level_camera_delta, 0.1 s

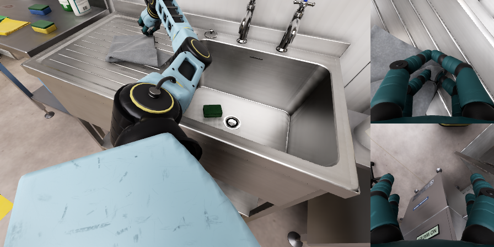R 427 267 -177, 0 100 0, -34 0 94, 112, tips 19 -66 131, 19 66 131, -19 66 131, -19 -66 131. L -178 357 814, -42 72 56, 80 0 60, 0, tips 19 4 132, 19 -6 133, -19 -8 133, -19 8 133. Camera 1300, 0 80 59, 100 0 0

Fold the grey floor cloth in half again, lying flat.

R500500500500500500500t500500500i500500500m500500500r500500500 L500500500500500500505t500513498i500492497m500493497r500506497
